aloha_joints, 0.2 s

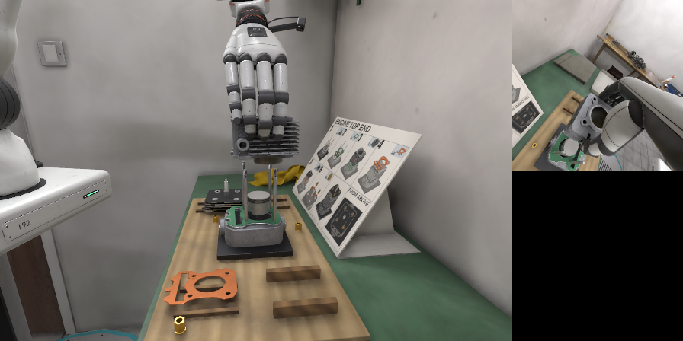R joints -25 18 94 -65 93 82, 612 110 1086, 0 0 -100, 28 -96 0, 101, tips 22 8 177, 30 130 179, 5 130 177, -18 129 173, -39 130 154. Torso joints 548. Base. Camera 686 -410 1144, -18 94 -28, 98 18 -1
[-0.438, 0.315, 1.634, -1.139, 1.619, 1.437, 0.74, 0.022, 0.008, 0.177, 0.030, 0.130, 0.179, 0.005, 0.130, 0.177, -0.018, 0.129, 0.173, -0.039, 0.130, 0.154, 0.548, 0.000, 0.000, 0.000]

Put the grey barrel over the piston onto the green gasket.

[-0.508, 0.312, 1.645, -1.128, 1.662, 1.462, 0.63, 0.020, 0.041, 0.174, 0.029, 0.115, 0.179, 0.006, 0.118, 0.177, -0.017, 0.123, 0.173, -0.039, 0.129, 0.154, 0.549, 0.000, 0.000, 0.000]
